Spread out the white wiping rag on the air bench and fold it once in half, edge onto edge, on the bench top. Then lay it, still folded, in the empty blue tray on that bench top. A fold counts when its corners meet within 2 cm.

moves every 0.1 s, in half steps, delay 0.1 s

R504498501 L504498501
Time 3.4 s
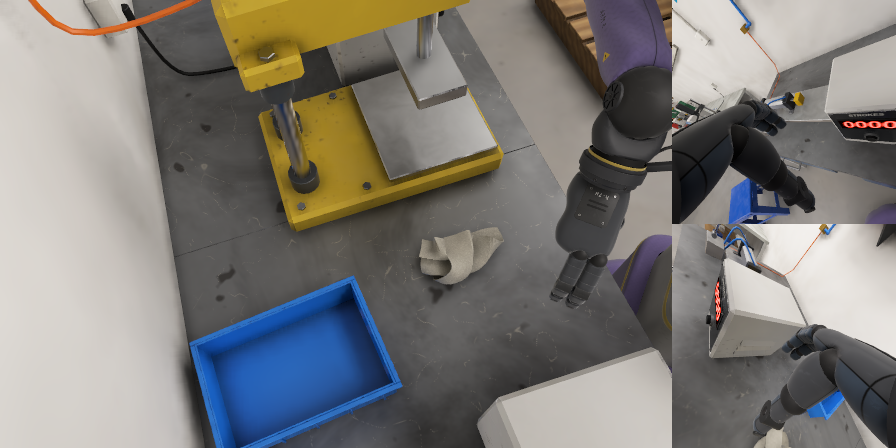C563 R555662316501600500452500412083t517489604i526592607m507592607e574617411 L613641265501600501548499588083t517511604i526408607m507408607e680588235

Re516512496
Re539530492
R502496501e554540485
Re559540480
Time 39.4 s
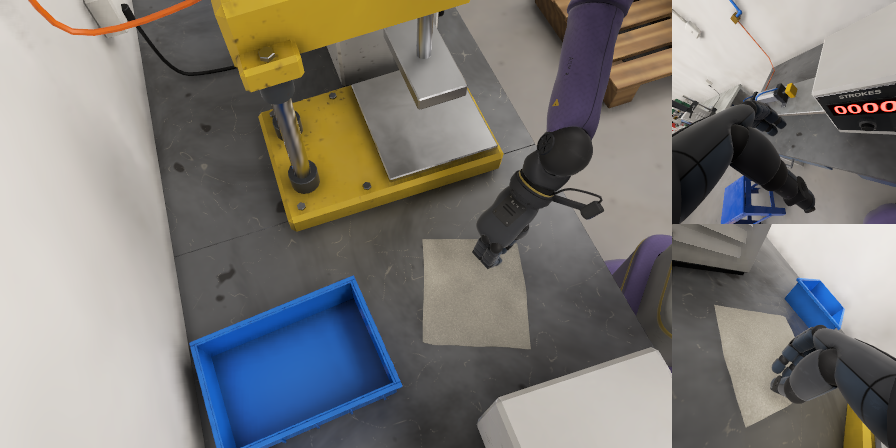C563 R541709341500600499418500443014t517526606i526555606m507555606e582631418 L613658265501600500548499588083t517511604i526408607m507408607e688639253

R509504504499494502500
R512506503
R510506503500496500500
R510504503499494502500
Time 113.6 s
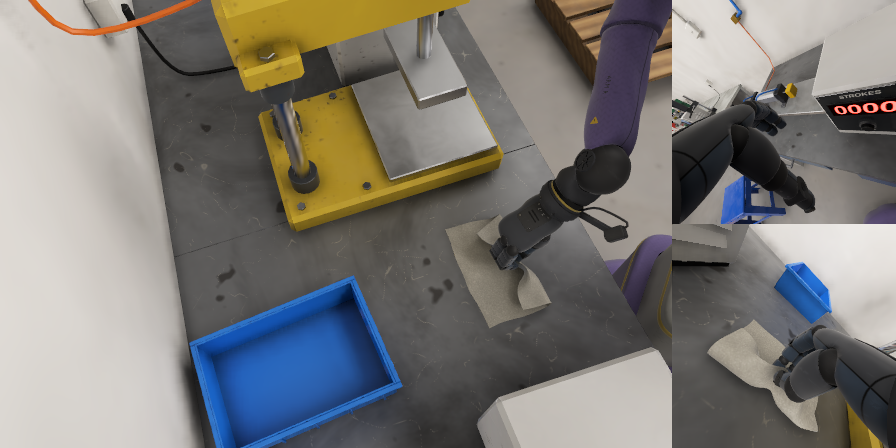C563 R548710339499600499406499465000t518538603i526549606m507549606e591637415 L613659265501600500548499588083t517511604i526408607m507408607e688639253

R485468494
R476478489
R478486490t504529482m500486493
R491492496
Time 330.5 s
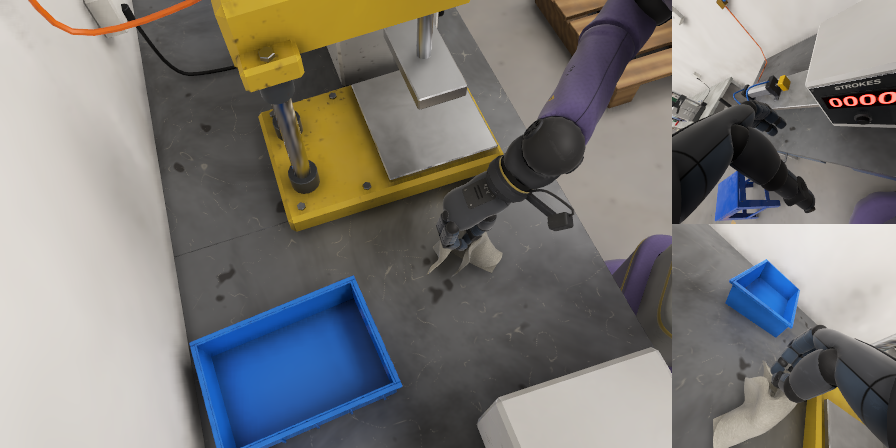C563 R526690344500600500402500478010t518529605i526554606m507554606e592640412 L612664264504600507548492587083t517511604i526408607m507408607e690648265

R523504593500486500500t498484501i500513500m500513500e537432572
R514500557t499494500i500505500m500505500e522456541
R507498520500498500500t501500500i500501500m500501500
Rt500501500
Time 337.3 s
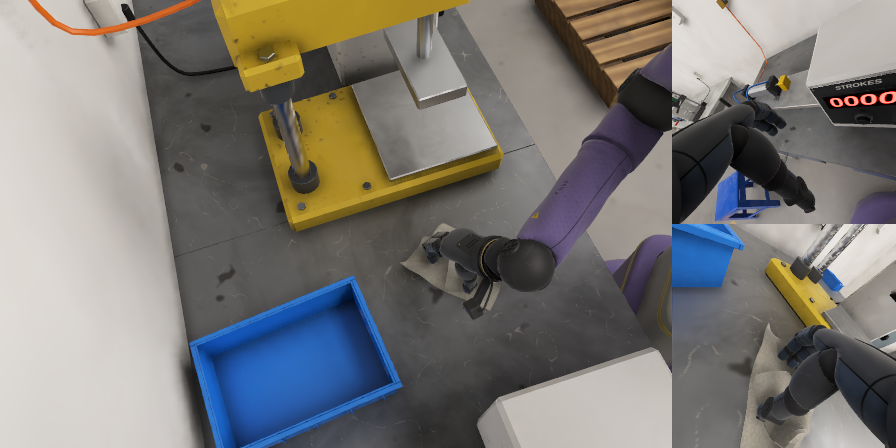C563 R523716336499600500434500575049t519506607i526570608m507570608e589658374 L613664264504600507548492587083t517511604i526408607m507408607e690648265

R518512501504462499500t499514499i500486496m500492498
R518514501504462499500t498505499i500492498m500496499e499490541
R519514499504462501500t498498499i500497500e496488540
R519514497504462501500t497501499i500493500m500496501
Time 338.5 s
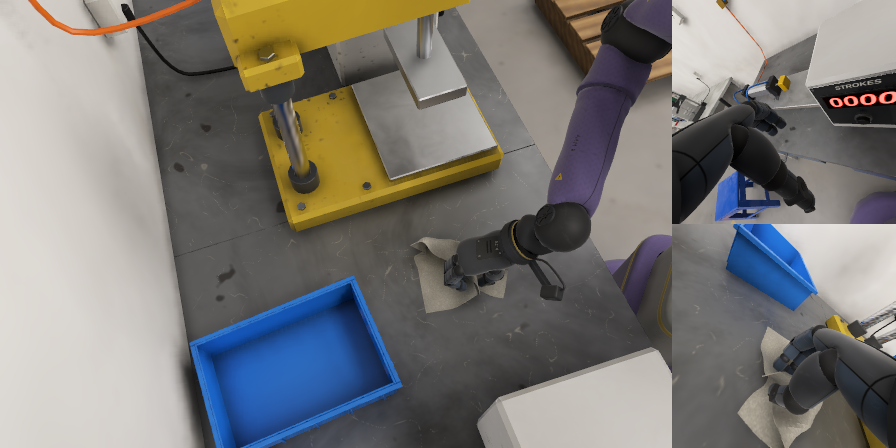C563 R531717331499600500400499501016t517521604i526553606m507553606e584649397 L613665264504600507548492587083t517511604i526408607m507408607e690648265

R520510495502462501500m500499500e477478525
R520510495502462499500e478478521
R520510495501460498500e476478521
R520510495501462498500m500500501e475478518
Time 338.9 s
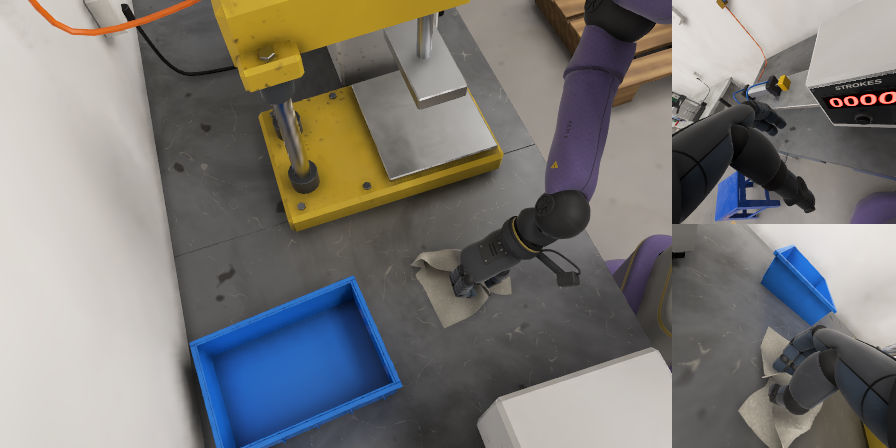C563 R533717329498600500404498473015t516522604i526552606m507552606e579644402 L612665264504600507548492587083t517511604i526408607m507408607e690648264

R522508495501462498500t501496502i500500501e474478514
R522508495500462500500e472476511
R522510495500462500500t501497501i500499500e469476508
R520510495502462499500t501498501i500498500m500498500e468478504
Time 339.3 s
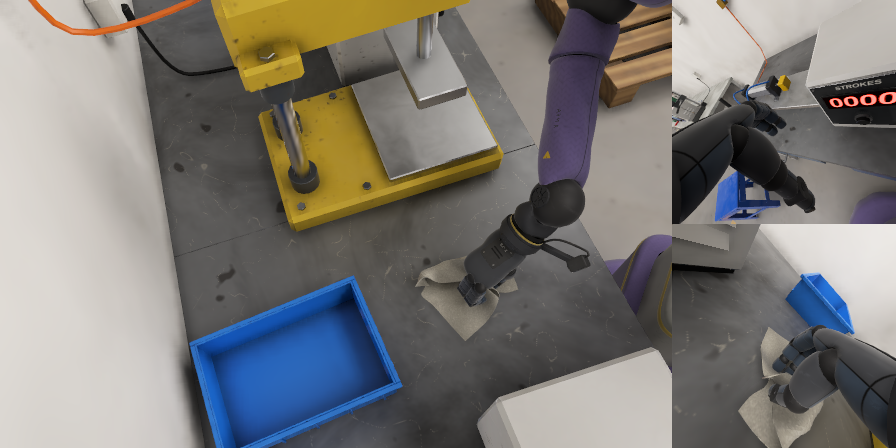C563 R536717327498600499415498447014t515522605i526552606m507552606e571638405 L612664264504600507548492587083t517511604i526408607m507408607e690648264

R519510497502464499500e470480503
R515504500500476500500
R512494503t502499501i500499500
R509462504m500499500
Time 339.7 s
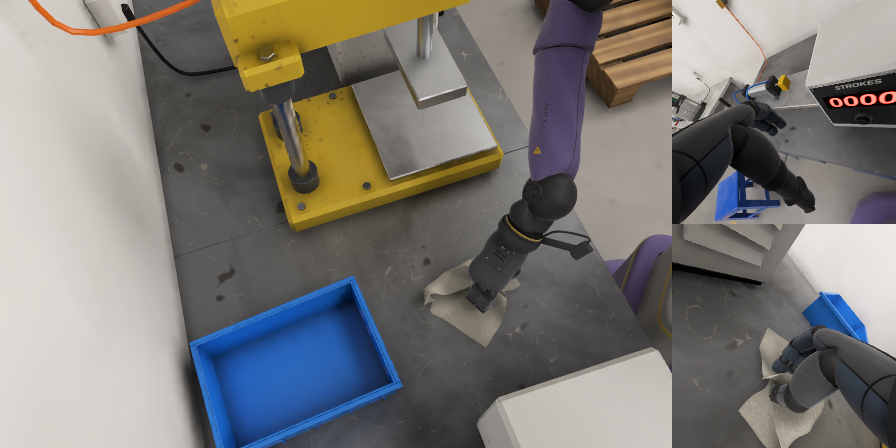C563 R538716326499600499425499434013t516521605i526550606m507550606e566634406 L612665264504600507548492587083t517511604i526408607m507408607e690648264

R505432505500502500500i500499500
R507430514500510500500i500501500m500501500
R509444529500518500500t500501500i500506501m500506501
R510462542500526500500i500508500m500508500
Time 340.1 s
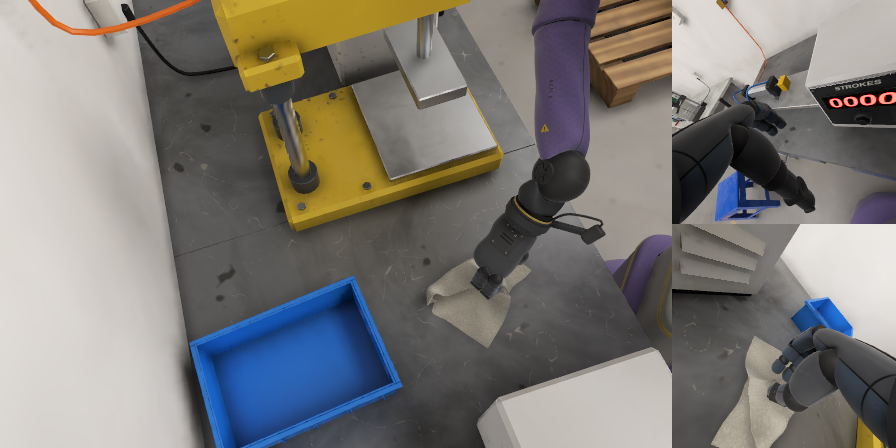C563 R538703330499600500421499439015t517521606i526551606m507551606e565627412 L612664264504600507548492587083t517511604i526408607m507408607e690648264

R508474548500532500500t500501500i500507500m500507500e534492530
R510480550500534500500t500501500e538494529
R509482552500536500500
R509482554500536500500
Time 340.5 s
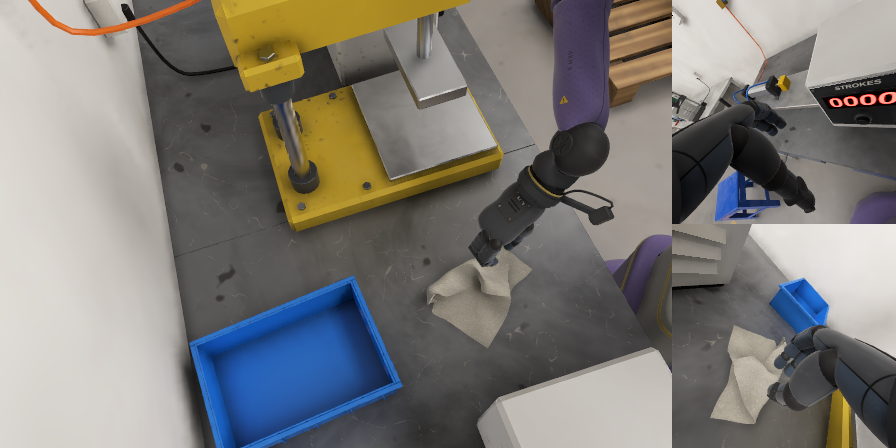C563 R540699341500600500408500461020t517522606i526558606m507558606e574625419 L612664264504600507548492587083t517511604i526408607m507408607e690648264

R509482554500534500500
R510482554500534500500
R510484550502532501500e539494518
R506488531502520501500
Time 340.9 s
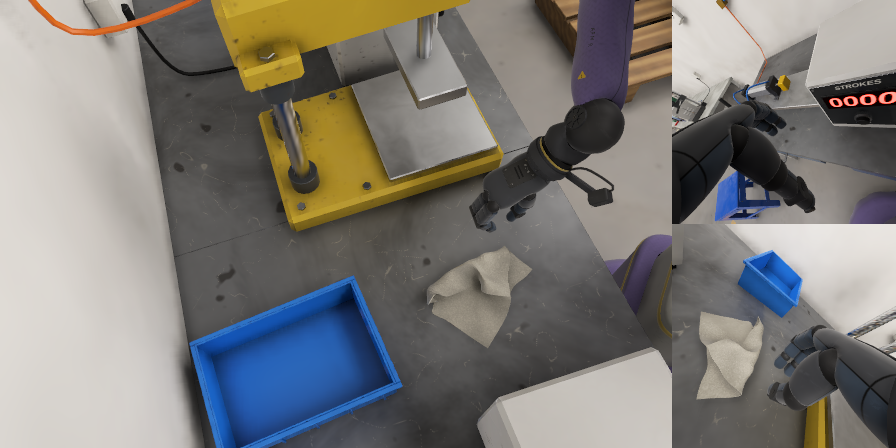C563 R542695352500600500401500486020t517522606i526558606m507558606e584624424 L612664264504600507548492587083t517511604i526408607m507408607e690648264

hold
hold
hold
R495504480499516502500t500504500i500496500m500496500
R490510458500530506500t501510498i500494498m500497499
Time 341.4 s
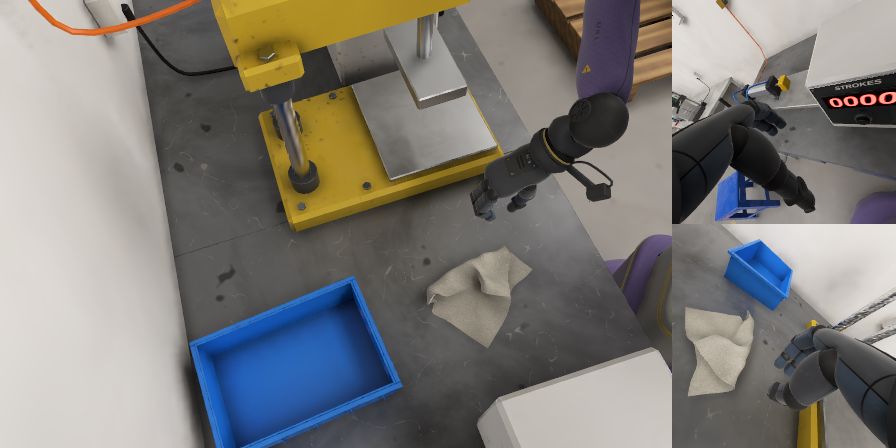C563 R541695353500600501400500491020t517522606i526558606m507558606e586627422 L612665264504600507548492587083t517511604i526408607m507408607e690648264

R489510447502534507500t500503500i500497500m500497500
R487510449502536507500t501512497i500492497m500496499
R486510451502536507500t499498501i500501501m500501501
R488510451502536507500t501510497i500493497m500497499e503560418
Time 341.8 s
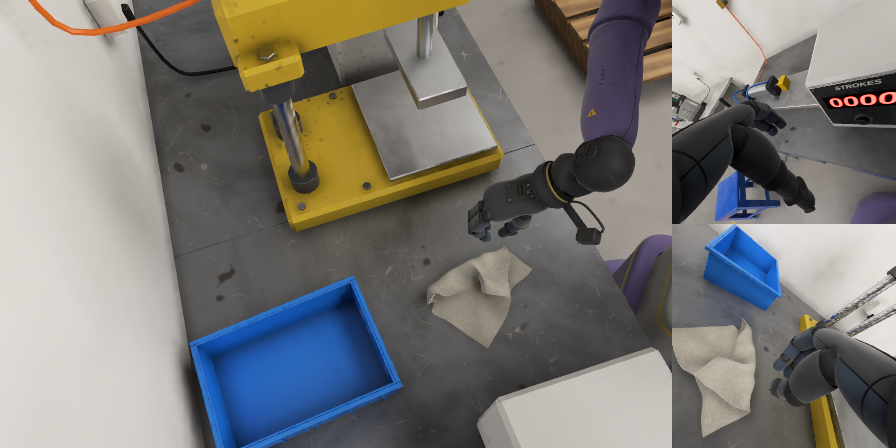C563 R538698342495600502402495518005t518532604i526552605m507552605e588644405 L612665264504600507548492587083t517511604i526408607m507408607e690648264

R488510451500534508500t499494501i500502501m500502501
R489510449500534508500
R488510451502536507500
R488510451502536507500t500497501
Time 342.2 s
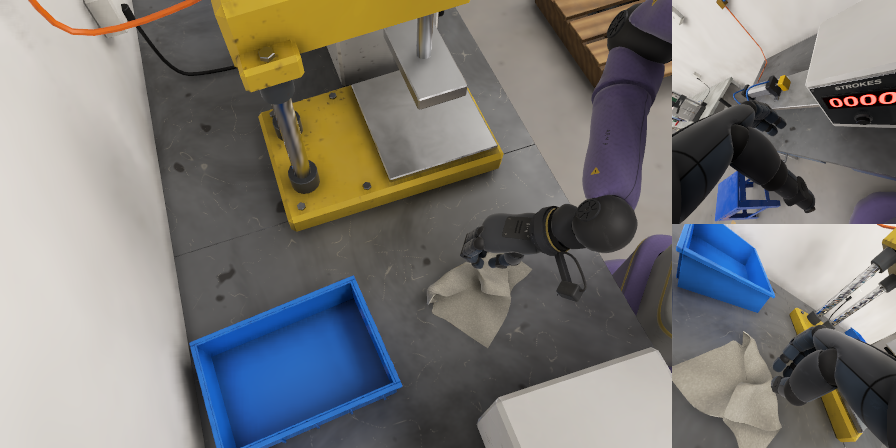C563 R534701331491599505410490543009t517528605i526553606m507553606e589655386 L612665264504600507548492587083t517511604i526408607m507408607e690648265

R488516458500532506500
R492526467501526504500
R497536481501514502500
R498544491499504502500
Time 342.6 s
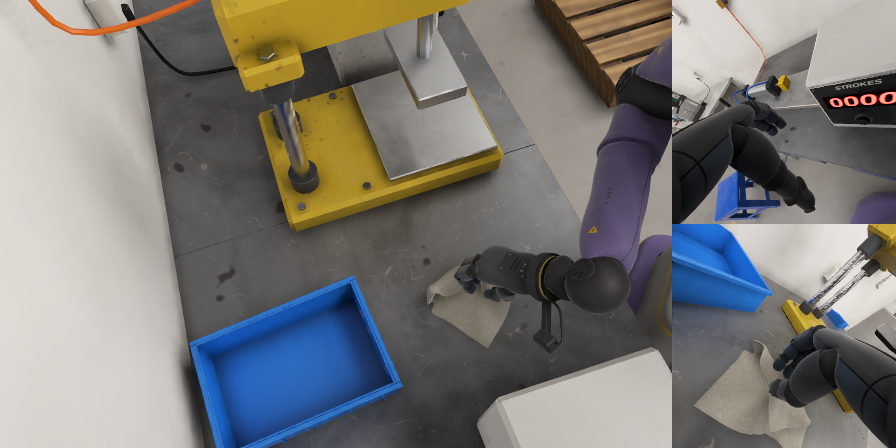C563 R531706322489599509422486561012t517526606i526554606m507554606e589658371 L612665264504600507548492587083t517511604i526408607m507408607e690648265

R500548500e497502489
R501546504500502500500t500495500i500505500m500505500e496500491
R498528508499508498500
R496506507495514497500t500495500i500505500m500505500
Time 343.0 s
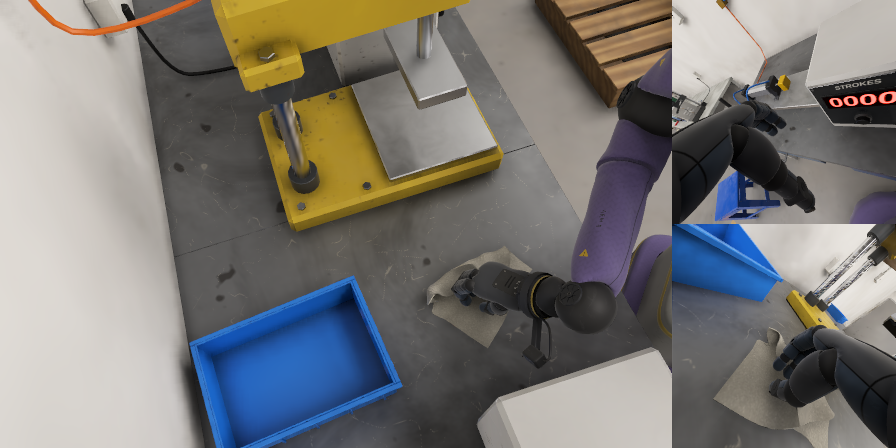C563 R531716322489599509424485563015t516526605i526556606m507556606e589659368 L612664264504600507548492587083t517511604i526408607m507408607e690648265

R497504512495516495500t501491500i500506500m500506500
R494504513495518495500t501490500
R496504515497518495500t501486500i500507500m500507500
R498502516499518498500t502488500
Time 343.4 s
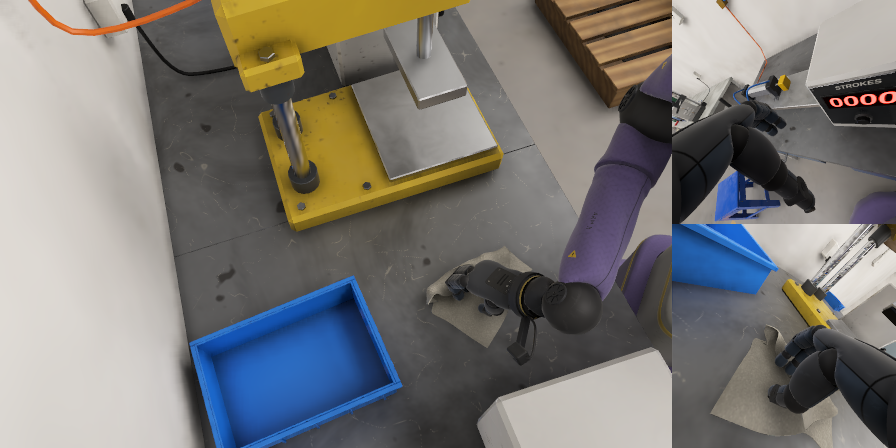C563 R530716324493600506432491572030t516518605i526563606m507563606e589659367 L613665264504600507548492587083t517511604i526408607m507408607e690648265

R498502514499518498500t502484500i500508500m500508500
R501502513499518498500i500505500m500505500
R501502513500518500500t502484499i500509500m500509500
R502502515500518500500t501487499
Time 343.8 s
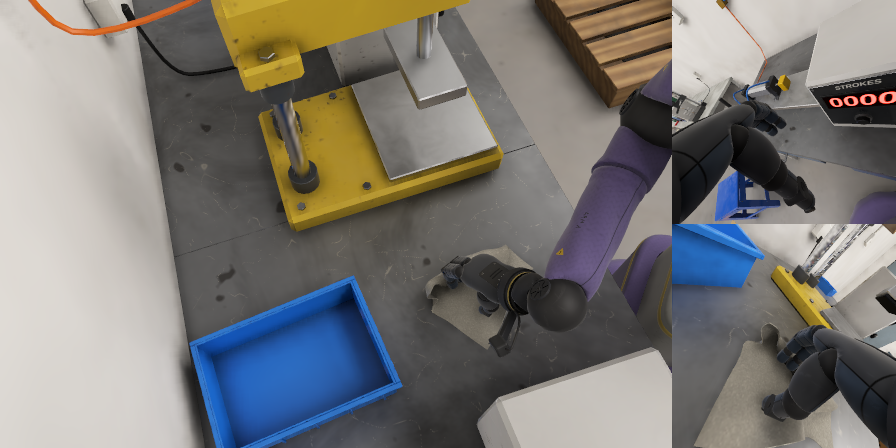C563 R529716326496600505442493581051t517504605i526571606m507571606e589659364 L612665264504600507548492587083t517511604i526408607m507408607e690648265

R502502515500518500500t501486498i500509500m500509500
R502502515500516500500t501489499i500508500m500508500
R501500513500514500500t500490498i500509500m500509500
R501500513500510500500t500490497i500512500m500513500
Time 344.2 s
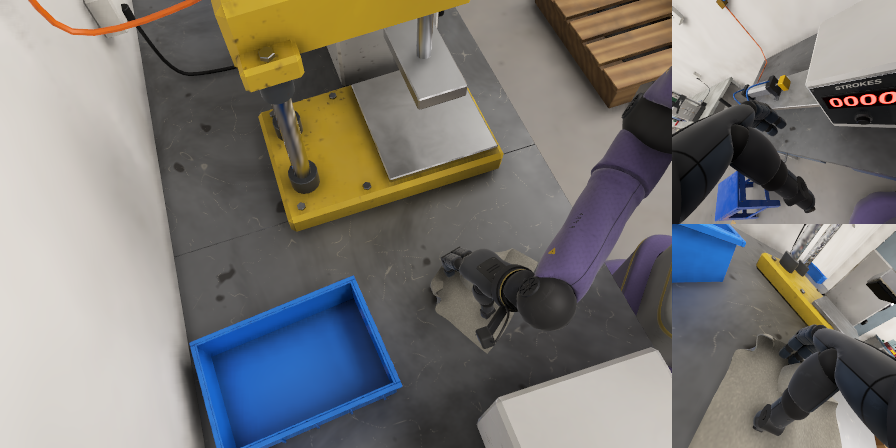C563 R528717329497600505452494588076t518489604i526581607m507581607e589659363 L612665264504600507548492587083t517511604i526408607m507408607e690648265

R498500514500506500500t500494497m500509500
R496500514t500494497i500509498m500509498
R496500514
R496500514500500500500t499498499i500507497m500507497
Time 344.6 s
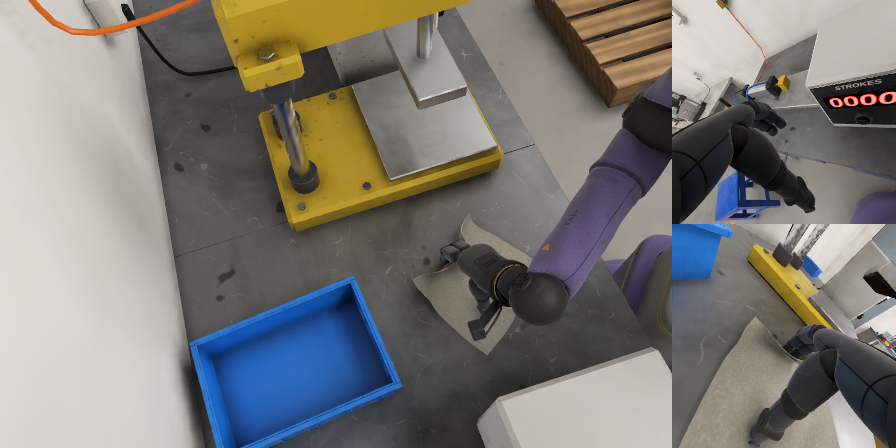C563 R528717332497600505456494590083t518480600i526593606m507593606e589659364 L612665264504600507548492587083t517511604i526408607m507408607e690648265

R497500512t499501500i500505497m500505497
R497502512t499502500i500504497m500504497
R497506512498500499500t499498497i500506496m500506496
R496508514t498500498i500504498m500504498
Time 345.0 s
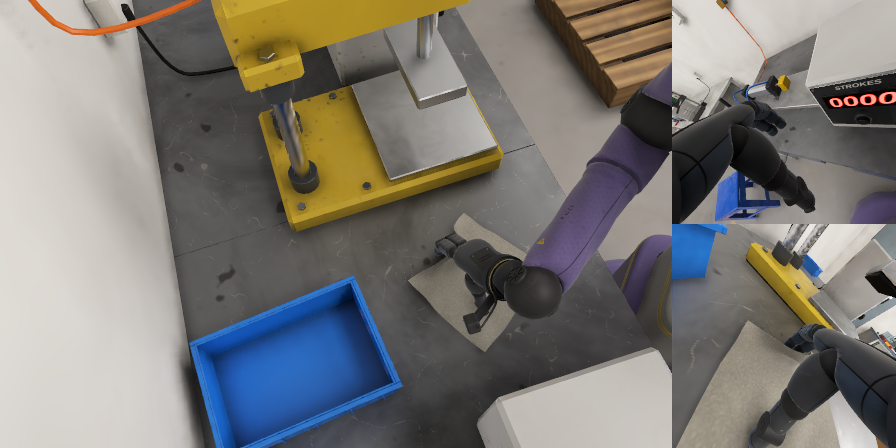C563 R526718334497600504456495590083t517478599i526599602m507599602e589659365 L612664264504600507548492587083t517511604i526408607m507408607e690648265

R496508514t499494493i500508494m500508494
R496508514t500495494
R497510512t501492490i500509493m500509493
R497508510t501494492
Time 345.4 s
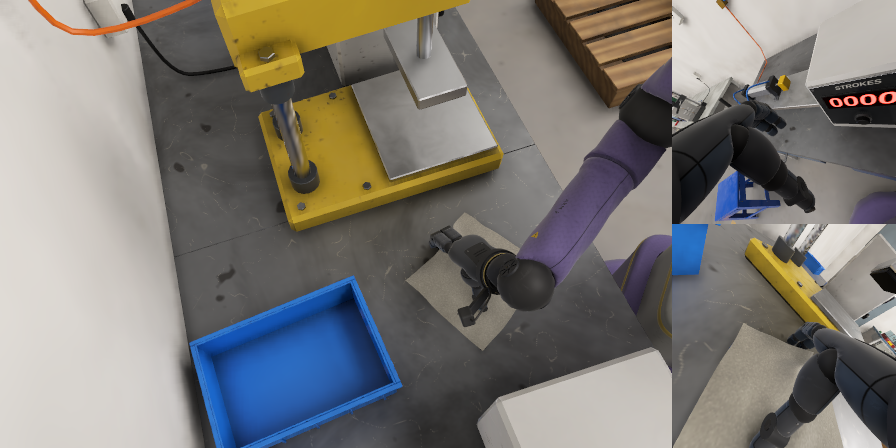C563 R525720337498600504456496590083t516471591i526608596m507608596e588659367 L612665264504600507548492587083t517511604i526408607m507408607e690648265

R500504508
hold
Rt502497495i500501499m500501499
Rt503496495
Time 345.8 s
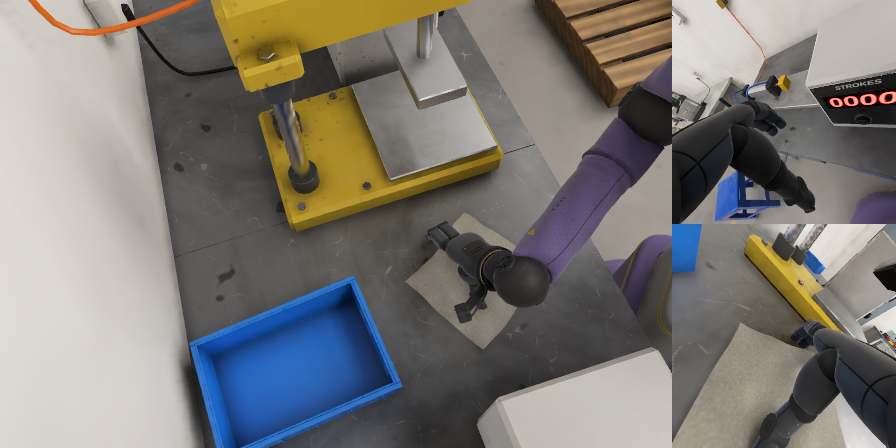C563 R525720338498600503456496590083t515469589i526613592m507613592e588659367 L612665264504600507548492587083t517511604i526408607m507408607e690648265

R502492501t503496496
R502452501e494498513
R502414501502496501500t502500501i500494505m500494505e493496525
R503434503502484501500t500509509i500488509m500488509
R503476505500472500500t499511510i500488509m500488509
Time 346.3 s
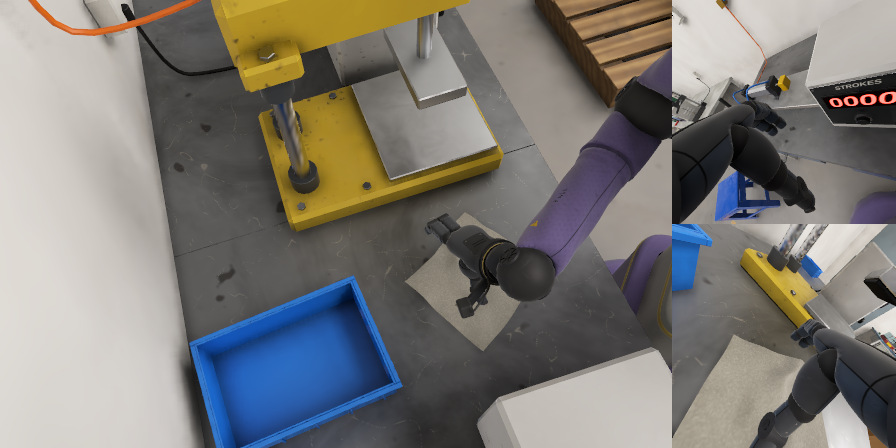C563 R524709338498600504453496588083t518469590i526610595m507610595e588658372 L612665264504600507548492587083t517511604i526408607m507408607e690648265

R501494504501466498500t499510508i500495504m500495504
R501496504501464498500t500506504i500496503m500496503
R501498504500462500500t500502502i500497501m500498501
R501498504500462500500t500506502i500487504m500492503
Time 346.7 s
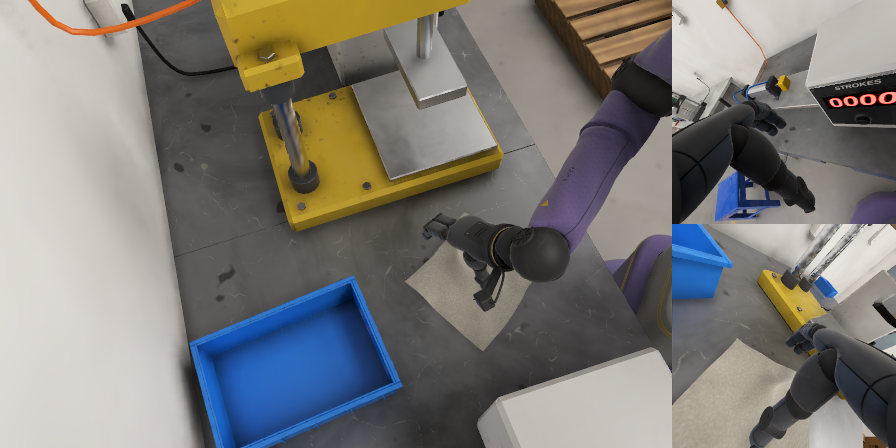C563 R524708339498600504432496573083t517481600i526601602m507601602e588656381 L612665264504600507548492587083t517511604i526408607m507408607e690648265

R501498504500464500500t500497498i500499500m500499500
R503498505500464500500t500504501i500499500m500501500e488482546
R500496506500464500500t500516505i500491502m500497501
R501496504498464499500t499500500i500502500m500502500
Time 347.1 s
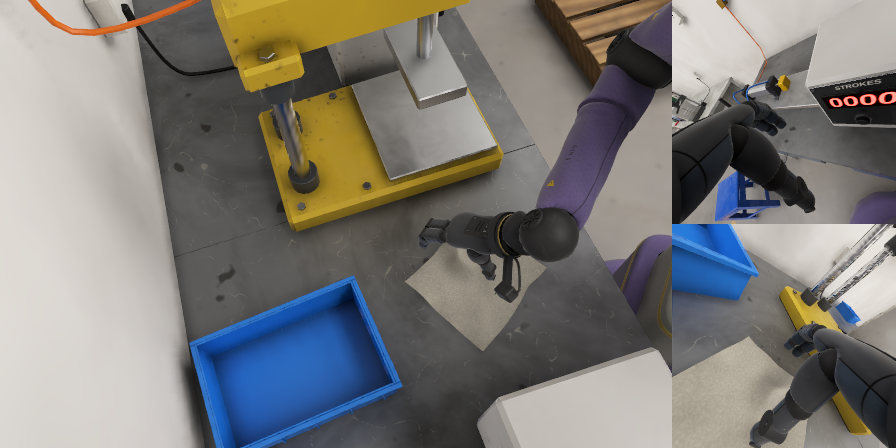C563 R524709340497600503415496552083t517484601i526597603m507597603e586652391 L612665264504600507548492587083t517511604i526408607m507408607e690648264

R501498504498466499500t500495498
R501498504501464498500
R501498504501464498500i500502499m500502499
R501496504498464499500
